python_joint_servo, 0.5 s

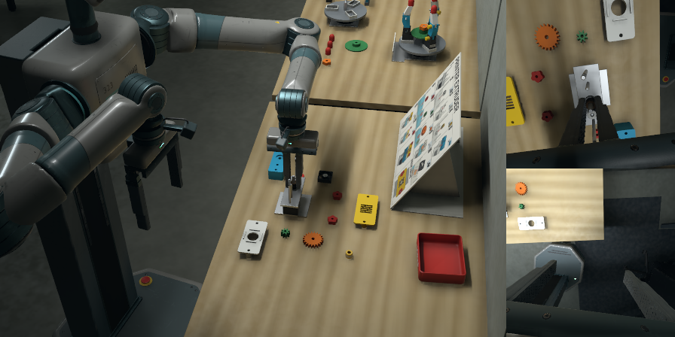R joints 115 63 -83 130 -62 104 -108, 396 -301 363, 0 0 -100, 0 -100 0, 128. L joints 74 39 -85 118 77 -92 0, 507 167 76, 0 0 -100, -98 -19 0, 17. Torso joints 759. Base. Camera 1051 -1222 1333, -34 70 -63, 92 40 -5
right.servo_j([1.999, 1.099, -1.445, 2.277, -1.080, 1.813, -1.888])
right.gripper.move(0.128)
left.servo_j([1.296, 0.677, -1.478, 2.061, 1.344, -1.611, -0.004])
left.gripper.move(0.017)
torso.move(0.759)
base.move(0.000, 0.000, 0.000)

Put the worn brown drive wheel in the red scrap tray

right.servo_j([1.998, 1.099, -1.446, 2.278, -1.081, 1.812, -1.888])
left.servo_j([1.405, 0.678, -1.427, 2.084, 1.476, -1.678, 0.018])
left.gripper.move(0.007)
